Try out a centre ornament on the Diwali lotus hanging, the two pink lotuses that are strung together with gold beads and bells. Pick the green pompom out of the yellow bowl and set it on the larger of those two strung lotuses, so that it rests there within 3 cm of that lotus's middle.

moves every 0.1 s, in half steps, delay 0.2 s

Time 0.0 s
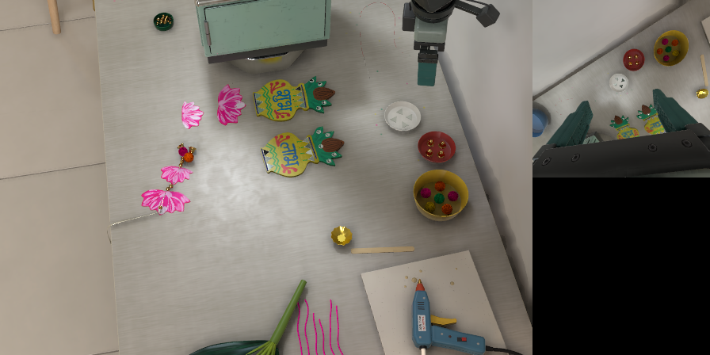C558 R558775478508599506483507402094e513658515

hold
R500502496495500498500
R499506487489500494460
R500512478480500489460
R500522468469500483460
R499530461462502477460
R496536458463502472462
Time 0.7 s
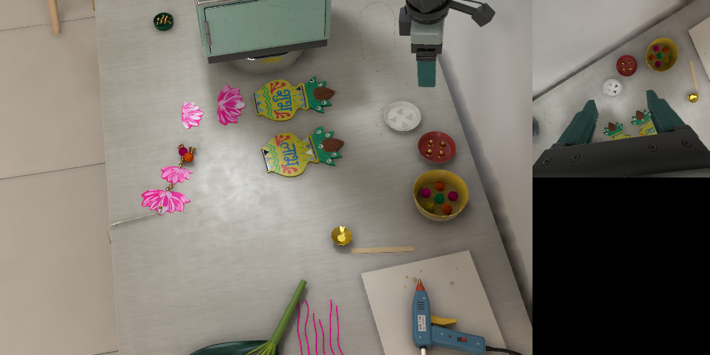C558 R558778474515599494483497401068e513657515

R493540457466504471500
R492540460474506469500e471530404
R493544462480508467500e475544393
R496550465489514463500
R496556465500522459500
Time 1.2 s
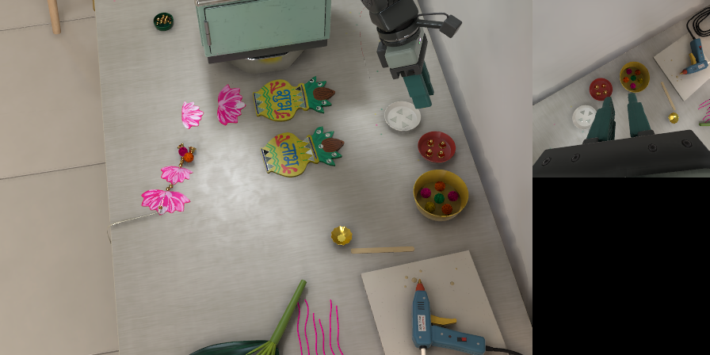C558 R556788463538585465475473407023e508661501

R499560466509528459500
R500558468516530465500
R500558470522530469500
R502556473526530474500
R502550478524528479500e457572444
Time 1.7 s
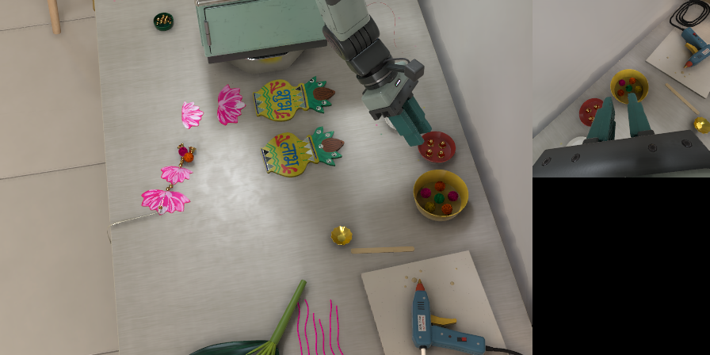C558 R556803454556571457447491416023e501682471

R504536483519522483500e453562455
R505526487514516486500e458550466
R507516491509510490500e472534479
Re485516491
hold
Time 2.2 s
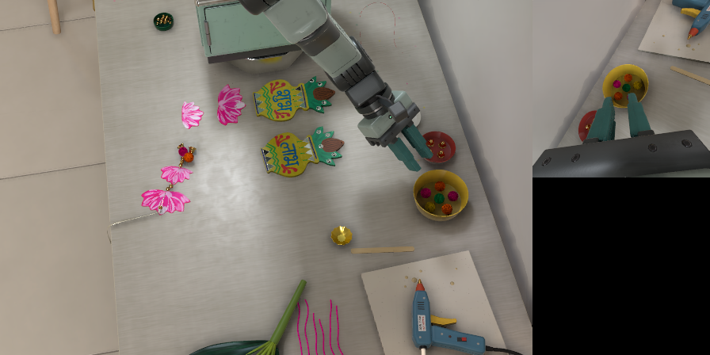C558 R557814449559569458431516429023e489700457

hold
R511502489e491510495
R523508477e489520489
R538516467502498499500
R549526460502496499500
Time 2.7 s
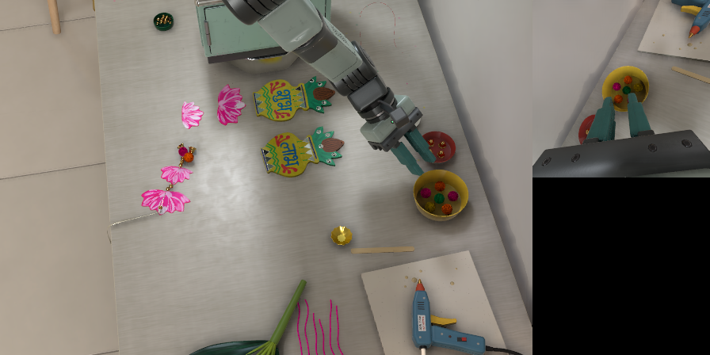C558 R559815446559569458431517430023e487703455

R538534467
R521540478
R509534490
R506524498
R503518501
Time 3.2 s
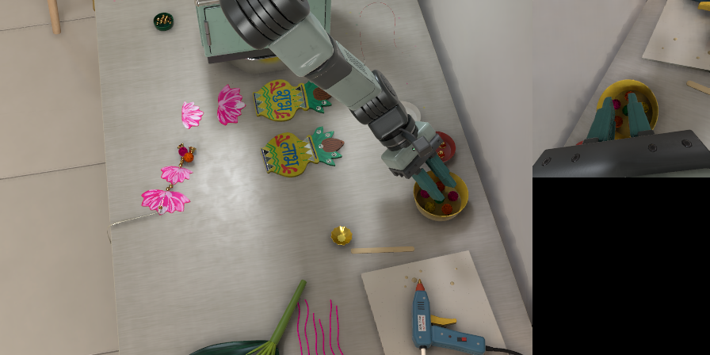C558 R568823439560569460432518429023e490713452

R502514499
R502510499
R501508502
R499506503
hold
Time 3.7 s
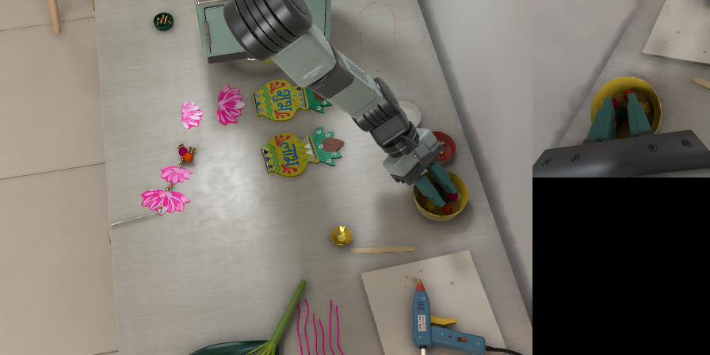C558 R569827438560569460432518429023e491718451

hold
R500500500500500500497
R500500500500500500496
R500500500500500500508
R500500500500500500497
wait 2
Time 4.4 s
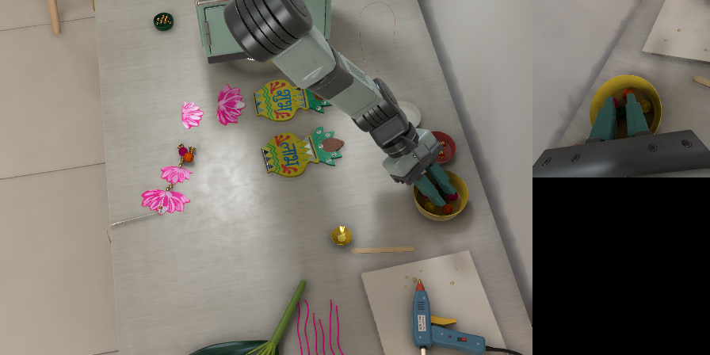C558 R569828439560569460432518429019e491718451

hold
hold
R500498500500500500497
R500486500
R498470501
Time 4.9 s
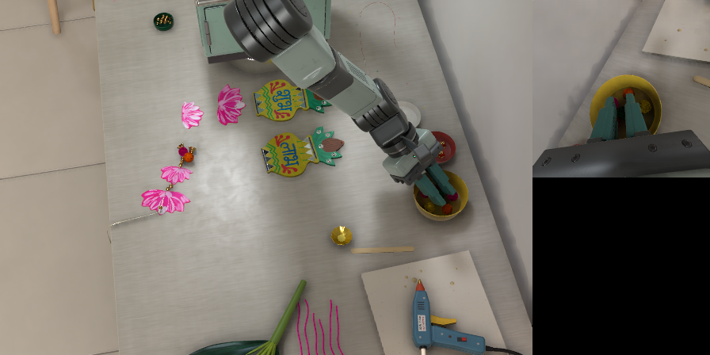C558 R569828439560569460432518429017e491718451

R492450501500500500497
R487438499e491432519
R485446500e491440519
R486466502e486464512
R492482501e489484505
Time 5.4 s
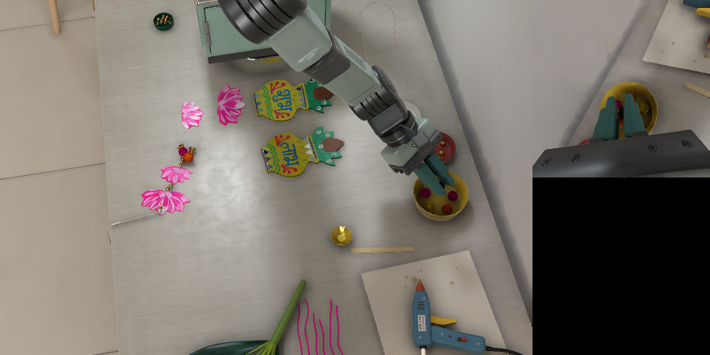C558 R567818439560569460432518429014e489708454

Re496496502
hold
hold
R485500495499504503500
R466498492499508503500
R439494488501516502500
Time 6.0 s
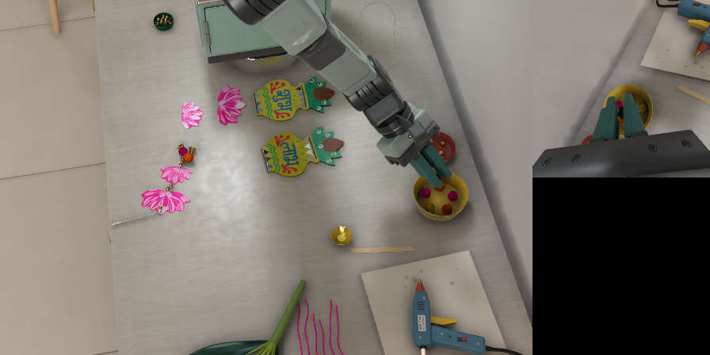C558 R565813439560569460432518429013e487703455

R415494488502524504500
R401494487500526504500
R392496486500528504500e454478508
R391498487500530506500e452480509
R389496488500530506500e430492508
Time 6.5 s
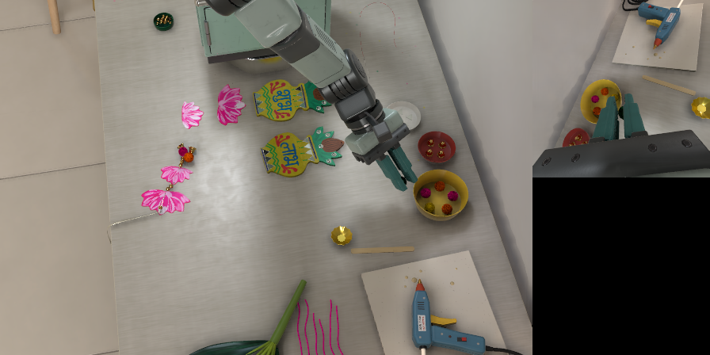C558 R546812436550571450420516442013e478699456

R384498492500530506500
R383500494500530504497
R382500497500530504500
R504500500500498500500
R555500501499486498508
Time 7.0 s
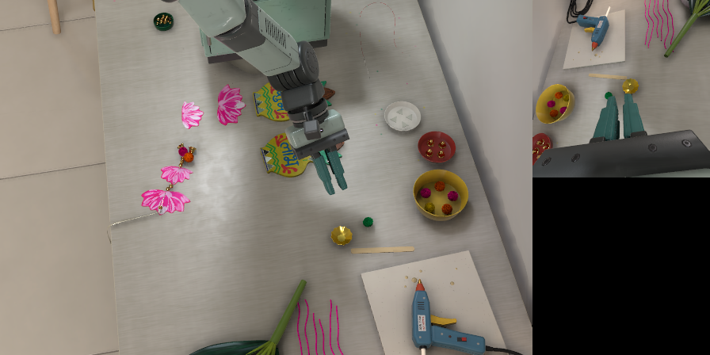C558 R515811433531573439406512466012e460696459

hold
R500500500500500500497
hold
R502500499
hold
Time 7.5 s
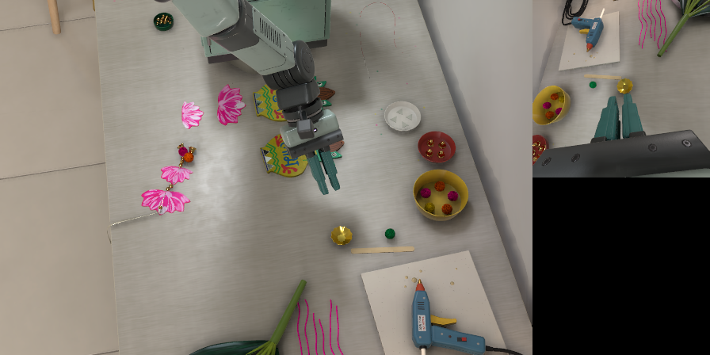C558 R515811434531573439407511466010e460696459

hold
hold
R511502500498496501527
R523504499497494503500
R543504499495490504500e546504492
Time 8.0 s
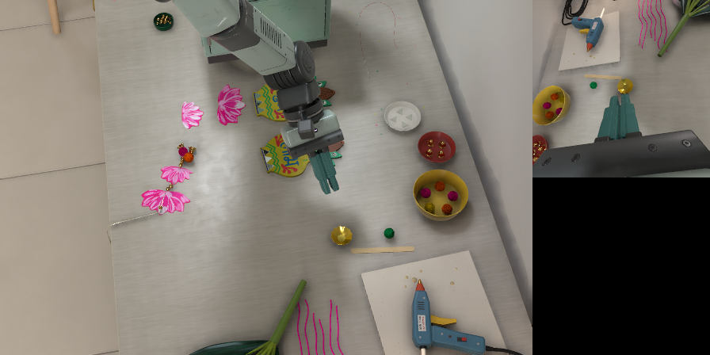C558 R516811433531573439407511466004e460696459

R558504500493488505500
R561506501492486508500
R559508502492486508500
R544510501495490504500
R530512499497492503500
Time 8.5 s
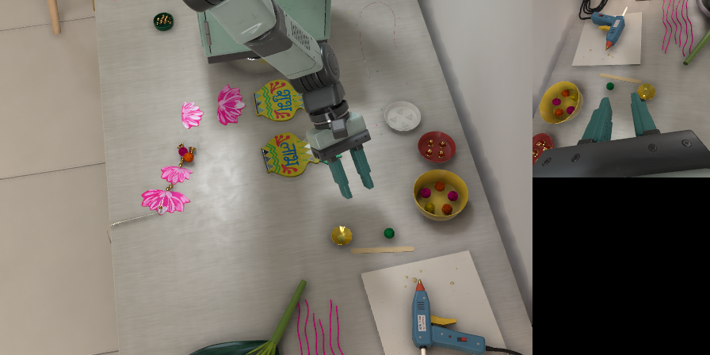C558 R529812433534571439411504455031e472698457

R520512501497494503500
R511510500
R504506500
hold
hold
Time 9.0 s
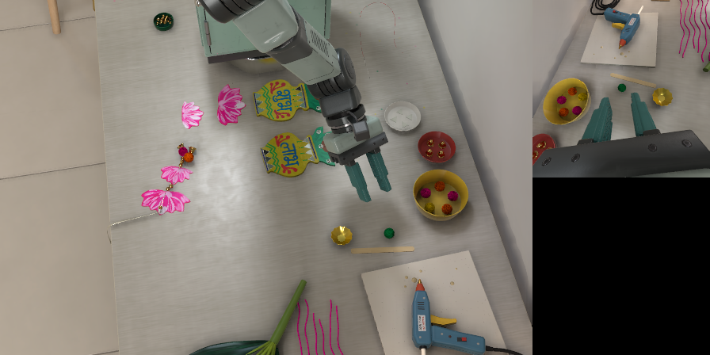C558 R536815433535570438413500451031e479702455

R508502488
R516506472
R527516454
R533526443
R528534454
R518540471
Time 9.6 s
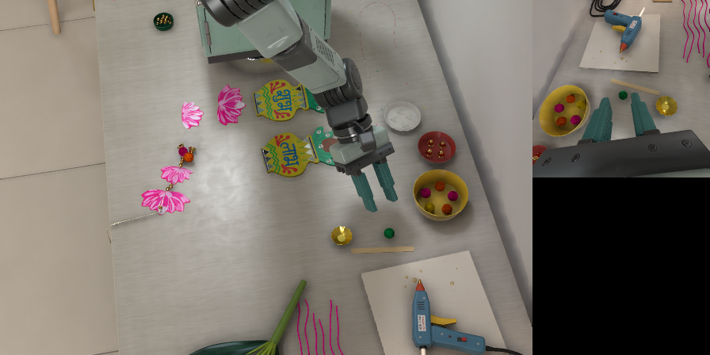C558 R539817427535570438413501451031e481704454

R507534486e511532491
R502526495e508524494
R502518499
R500514500
R497512499
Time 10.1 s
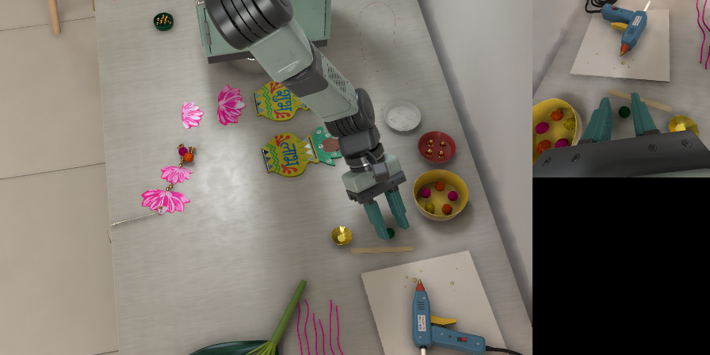C558 R544826420535570439413501451031e485713451

R497508499
R499506498
hold
hold
R501500502500498500497
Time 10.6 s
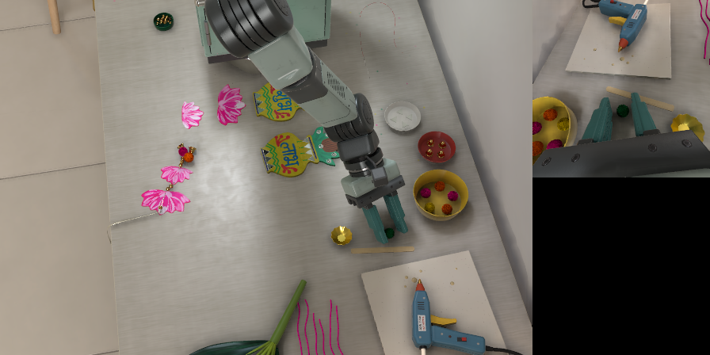C558 R543829420535570438413501451031e484716451

R501500502500498500496
R500500500500500500508
R500500500500500500497
hold
hold
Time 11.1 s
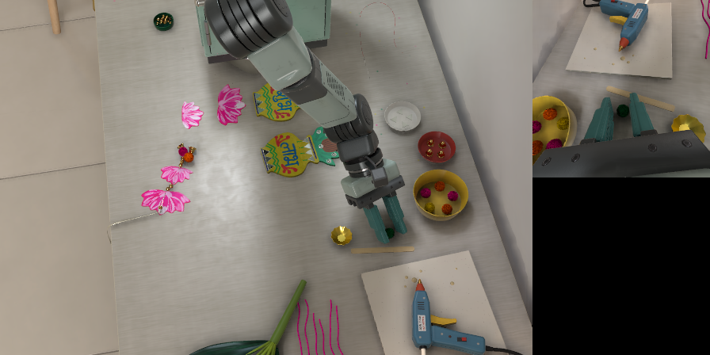C558 R544829420536570439413500450027e484716451

R500500500500500500497
hold
R500500500500500500497
hold
R500500500500500500497
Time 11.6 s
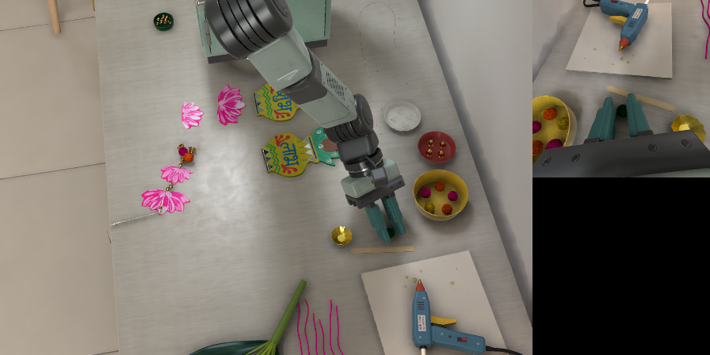C558 R544829420536570439413500450021e484716451

hold
R500498500
R500486500500500500497
R498470501
R491452499
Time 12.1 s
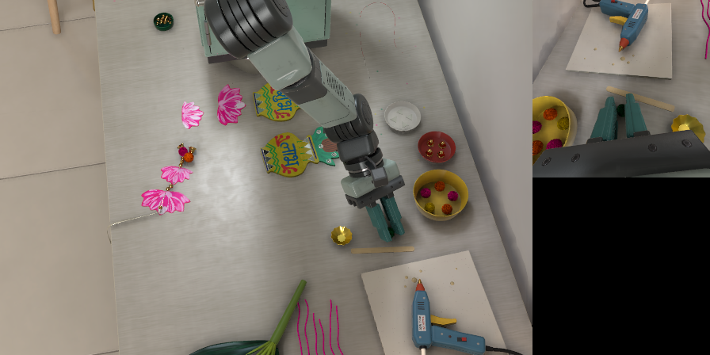C558 R544829420536570439413500450016e484716451

R485438500
R484446502500500500497
R486462504500500500496
R491482504500500500508
hold
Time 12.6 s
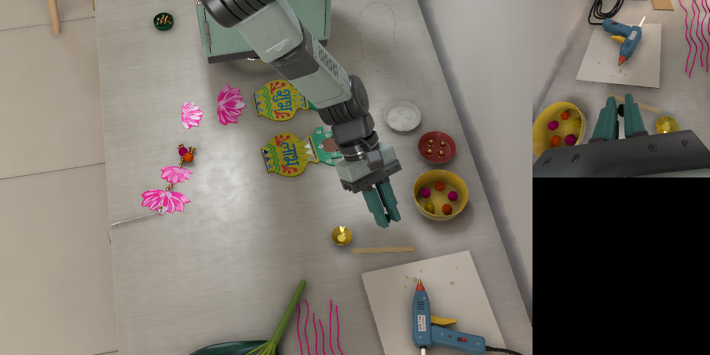C558 R540816420536570439413500450013e481704454

R500502500500500500508
hold
R500500500
hold
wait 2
R484498502500506500500
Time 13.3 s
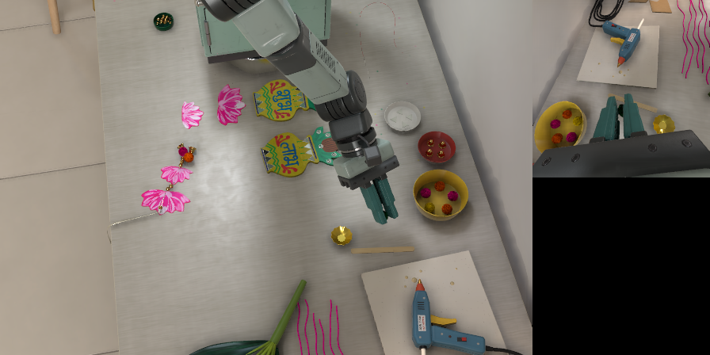C558 R540814421536570439413500450012e479701455

R466498506500512500500e493490503
R437496509500518500500e479486507
R412492513503524501500
R398492516503530501500
R389494520502532499500
R385496521500532500500
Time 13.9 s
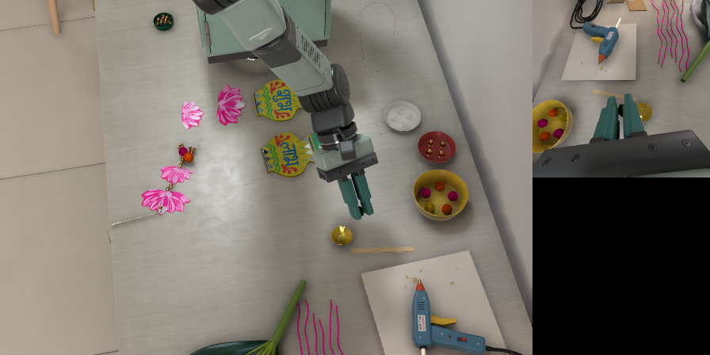C558 R526813423527571435408501462012e474698456

R385496520503532501500
R387500521503532501500e452490514
R385504521503534501500e434502514
R387504521503534501500e416510517
R385504521502532499500e420506522
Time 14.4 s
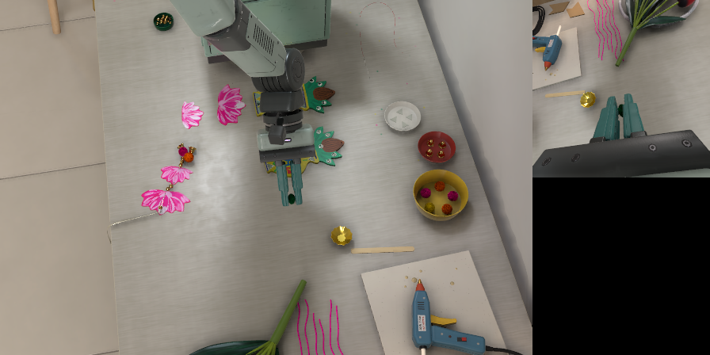C558 R495812428507572431400501491012e459695460

R384506522500532500500e419508529
R387508519501532502500e414514533
R385516520503532501500
R390522517503532501500e424520536
R395532518502532499500e421538535
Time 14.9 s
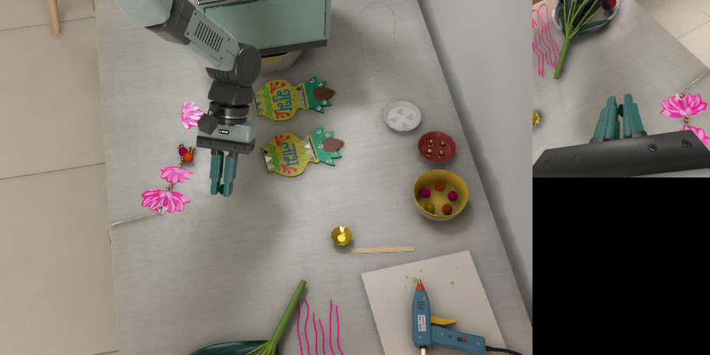C558 R467813434487573433402501520012e435698467

R406544517502530499500e437546526
R438550513501520502500
R469550509501510502500e468558502
R491538504e470552506
R498524501e477536507
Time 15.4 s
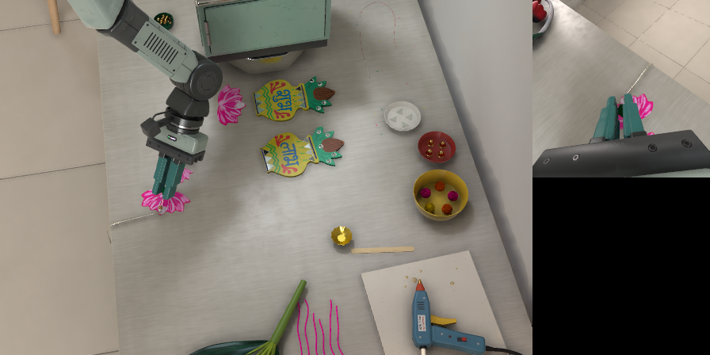C558 R438824439468574441412500548012e418708474

R502512499
hold
hold
hold
R500500500500500500518
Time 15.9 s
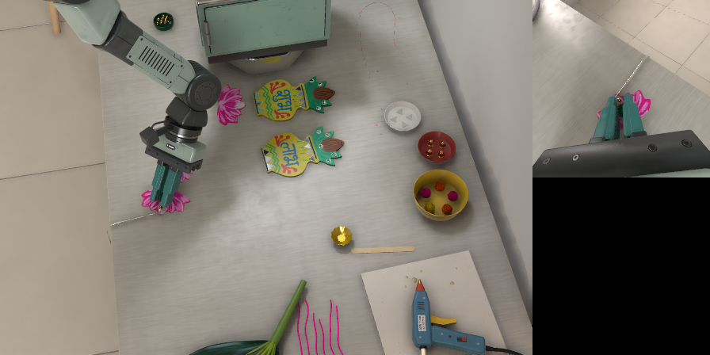C558 R437830439467574442413500549012e414716475

hold
hold
hold
R500498500
R500486500
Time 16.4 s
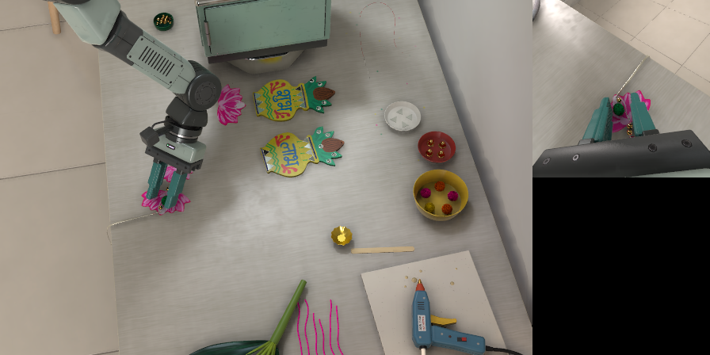C558 R437830439467574442413500549030e414716475

R500470500500500500540
R500448500500500500540
R499428498500500500540
R498418501500500500540
R499422503500500500535
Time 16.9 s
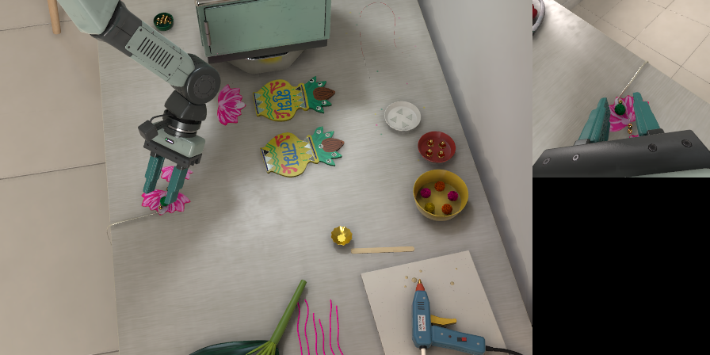C558 R437823439467574441413500549044e414709477

R501440502
R500462500
R500484500
R499494498
hold
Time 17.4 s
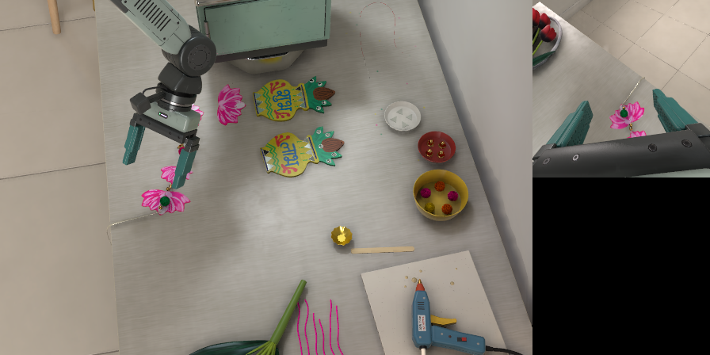C558 R437805439467574441413500549094e419690485

hold
hold
hold
hold
hold
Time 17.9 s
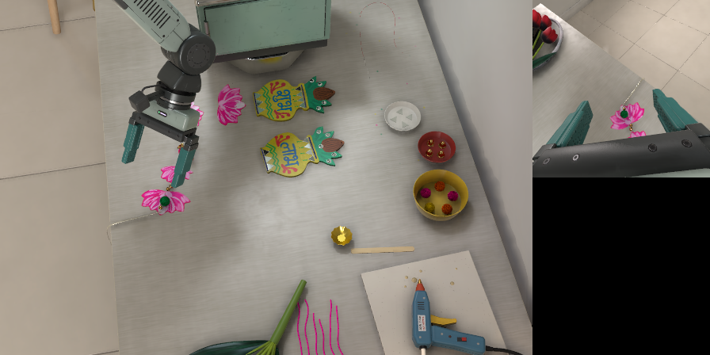C558 R437805439467574441413500549094e420689485

hold
hold
hold
hold
hold
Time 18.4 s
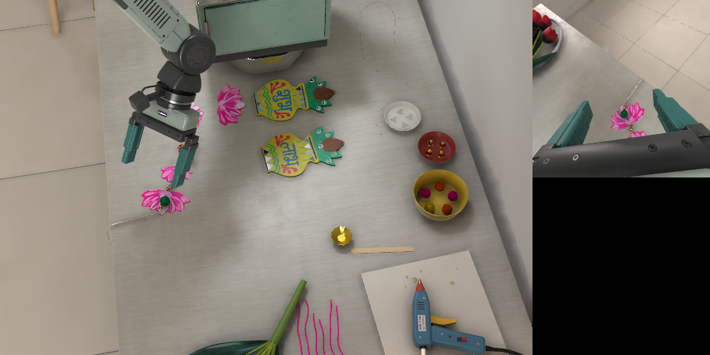C558 R437805439467574441413500549094e420689485

done
